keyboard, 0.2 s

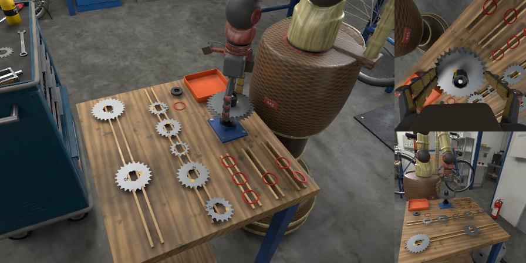R 113 568 678, 0 100 0, -29 0 -96, 123. Base. Camera 668, 2 71 70, 100 -3 0

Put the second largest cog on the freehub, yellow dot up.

> f1 z9
